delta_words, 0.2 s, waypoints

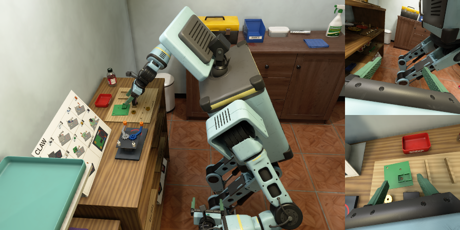R -300 915 1280, -66 75 -2, -3 0 100, 75. L 111 1086 701, 11 27 96, 99 -1 -11, 110. Base. Camera 1839, -3 63 77, 100 4 0

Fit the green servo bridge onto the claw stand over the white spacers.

R down 5 away 5 cw 1 L right 0
